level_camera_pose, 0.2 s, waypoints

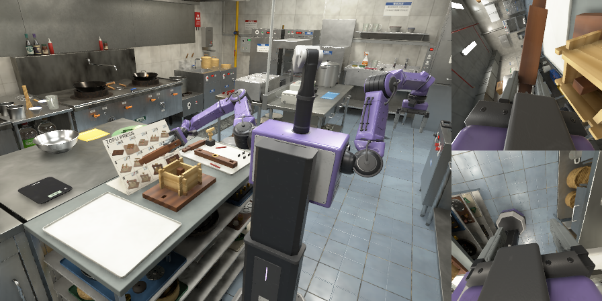R 853 427 1227, 0 100 0, 86 0 -52, 94. L -272 570 1277, -35 17 -92, 47 88 -2, 35. Base. Camera 805, 1 42 91, 100 -2 0
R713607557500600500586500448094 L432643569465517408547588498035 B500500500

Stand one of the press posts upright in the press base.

L429642560482519403554584506001
